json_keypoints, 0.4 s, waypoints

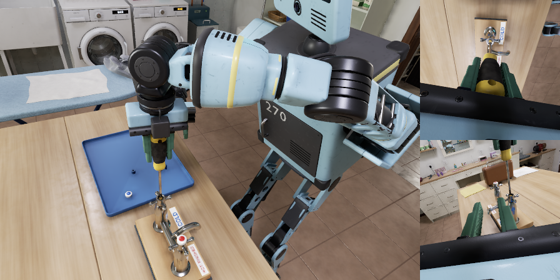R 448 -97 1090, 43 90 -8, 90 -43 0, 26. L 568 24 1163, 0 1 -100, -96 28 0, 32. Base. Camera 755 427 1563, -49 -61 -63, -82 57 9
{"right": {"points": [397.3, -204.9, 1099.3, 427.5, -86.9, 1089.6, 469.4, -106.7, 1089.7]}, "left": {"points": [567.8, 23.2, 1282.6, 543.3, 31.8, 1162.6, 593.1, 17.0, 1162.6]}, "base": [0.0, 0.0, 0.000]}

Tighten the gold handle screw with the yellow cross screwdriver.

{"right": {"points": [397.1, -205.0, 1099.4, 427.4, -87.0, 1089.7, 469.2, -106.9, 1089.7]}, "left": {"points": [567.5, 22.1, 1280.3, 558.2, 26.1, 1160.3, 577.4, 20.4, 1160.3]}, "base": [0.0, 0.1, 0.000]}
